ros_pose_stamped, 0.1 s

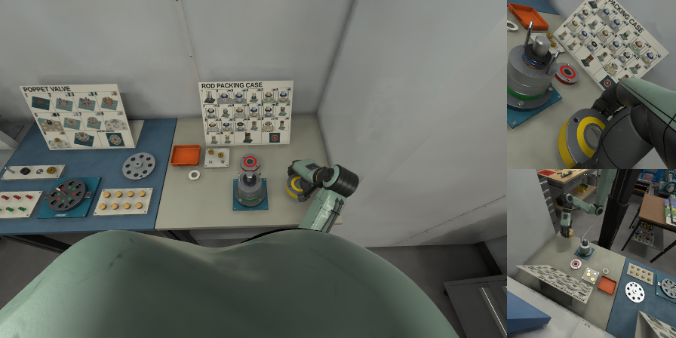R 504 116 145, 1 -1 -100, 59 80 0, 88, tips 20 4 149, 27 111 150, 5 112 150, -16 107 145. Base. Head 34 58. Camera 88 39 878, 44 30 -85, 56 -83 0
pose: {position: {x: 0.5036, y: 0.1162, z: 0.1452}, orientation: {x: 0.313, y: 0.950, z: -0.004, w: 0.005}}
gripper: {position: 0.0882}
thumb: {thumb_x: 0.0198, thumb_y: 0.0042, thumb_z: 0.1493}
index: {index_x: 0.0271, index_y: 0.1113, index_z: 0.1502}
middle: {middle_x: 0.0046, middle_y: 0.1118, middle_z: 0.1498}
ring: {ring_x: -0.0163, ring_y: 0.1075, ring_z: 0.1454}
base: {forward: 0.0000, left: 0.0000, turn_left: 0.000}
head: {pan: 0.598, tilt: 1.010}

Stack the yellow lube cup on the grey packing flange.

pose: {position: {x: 0.4862, y: 0.1506, z: 0.1811}, orientation: {x: 0.333, y: 0.943, z: -0.001, w: 0.001}}
gripper: {position: 0.0734}
thumb: {thumb_x: 0.0207, thumb_y: 0.0349, thumb_z: 0.1472}
index: {index_x: 0.0264, index_y: 0.0938, index_z: 0.1506}
middle: {middle_x: 0.0051, middle_y: 0.1000, middle_z: 0.1491}
ring: {ring_x: -0.0162, ring_y: 0.1077, ring_z: 0.1454}
base: {forward: 0.0000, left: 0.0000, turn_left: 0.001}
head: {pan: 0.596, tilt: 1.010}
